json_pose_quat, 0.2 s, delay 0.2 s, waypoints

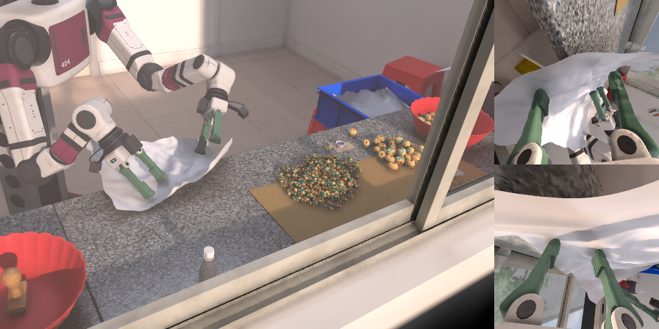R 476 -307 770, 69 -2 -72, 3 100 0, 55. L 551 -114 783, 8 -79 -61, 50 -50 71, 100. Camera 845 -1125 1433, -15 82 -56, 97 23 8
{"right": {"position": [0.476, -0.307, 0.770], "rotation": [0.375, 0.012, 0.927, -0.005], "gripper": 0.055}, "left": {"position": [0.551, -0.114, 0.783], "rotation": [0.435, 0.862, 0.249, -0.081], "gripper": 0.100}}

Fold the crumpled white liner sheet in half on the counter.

{"right": {"position": [0.477, -0.307, 0.769], "rotation": [0.372, 0.018, 0.928, -0.007]}, "left": {"position": [0.555, -0.122, 0.755], "rotation": [0.438, 0.860, 0.246, -0.085]}}
